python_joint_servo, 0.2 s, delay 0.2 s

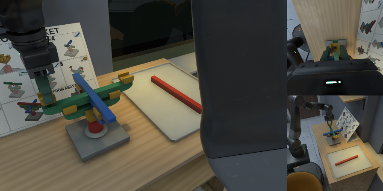R joints -29 31 83 0 66 -61, 516 181 203, 0 -1 -100, 100 2 0, 33. Torso joints 405. Base. Camera 49 217 488, 68 -46 -57, -55 -84 2
arm.servo_j([-0.513, 0.539, 1.454, -0.004, 1.152, -1.073])
arm.gripper.move(0.033)
torso.move(0.405)
base.move(0.000, 0.000, 0.000)

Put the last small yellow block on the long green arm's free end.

arm.servo_j([-0.513, 0.552, 1.462, -0.004, 1.130, -1.072])
arm.gripper.move(0.023)
